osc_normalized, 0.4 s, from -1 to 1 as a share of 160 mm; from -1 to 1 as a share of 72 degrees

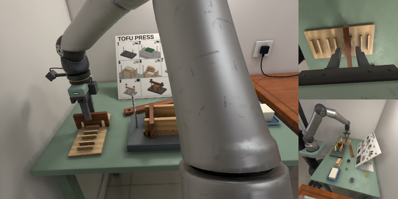R 466 303 832, -1 0 -100, 100 4 -1, 36. Base. Camera -23 82 1156, 87 2 -50, -1 -100 -6

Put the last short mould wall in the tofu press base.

[0.004, -0.001, -0.021, 0.000, 0.000, 0.000, 0.35, 0.000, 0.000, 0.000]
